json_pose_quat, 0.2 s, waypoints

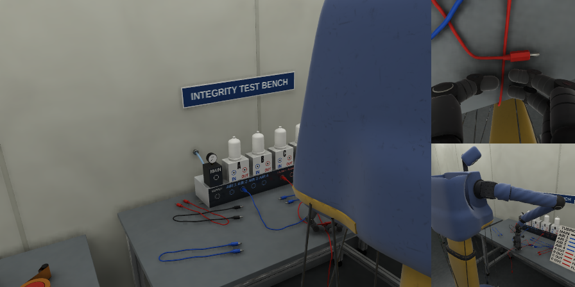R 391 -272 4, -11 8 -99, -58 -81 0, 13, tips 0 -18 158, 15 18 159, -15 18 160. Base. Camera -361 719 799, 79 -52 -32, -57 -82 -6
{"arm": {"position": [0.391, -0.272, 0.004], "rotation": [0.020, -0.950, 0.305, 0.066], "gripper": 0.013, "thumb": [0.000, -0.018, 0.158], "index": [0.015, 0.018, 0.159], "middle": [-0.015, 0.018, 0.160]}, "base": [0.000, 0.000, 0.000]}

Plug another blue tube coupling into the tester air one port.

{"arm": {"position": [0.390, -0.272, 0.003], "rotation": [0.021, -0.950, 0.305, 0.067], "gripper": 0.007, "thumb": [0.000, -0.015, 0.158], "index": [0.015, 0.014, 0.160], "middle": [-0.015, 0.013, 0.160]}}
